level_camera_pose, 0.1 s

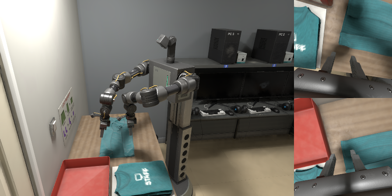R -314 803 1211, -22 98 2, -15 -5 99, 42. L -107 800 1239, -1 100 5, -15 -5 99, 42. Base. Camera 1025, 1 39 92, 100 -2 0
R421701553478598502485495599042 L473700560499600505485495599042 B500500500

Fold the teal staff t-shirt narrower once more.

R421702553 L473702560
